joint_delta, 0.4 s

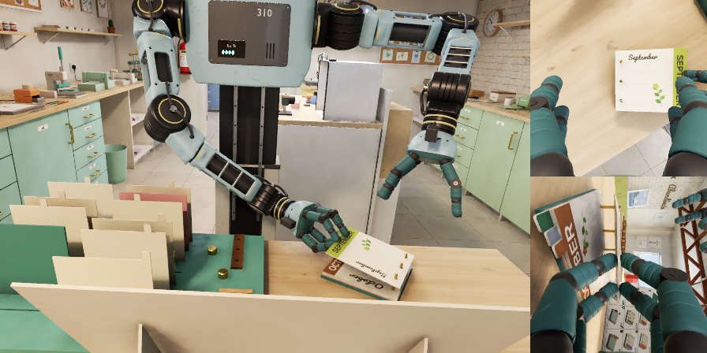R joints 36 -6 -118 59 -69 -53 130, 367 217 61, 68 73 -10, 5 9 99, 0, tips 19 -8 130, 19 8 131, -19 8 131, -19 -8 130. L joints 69 92 -93 119 -100 44 -95, 426 348 180, 36 -23 -91, -54 -84 0, 112, tips 18 66 131, 19 -66 131, -19 -66 131, -19 66 131. Torso joints 834. Base. Camera 1062 40 441, -94 2 -33, 0 100 4

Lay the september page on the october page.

R499500500500501500498505t500497500i500503500m500503500r500497500 Lt500500500i500500500m500500500r500500500 B500500500
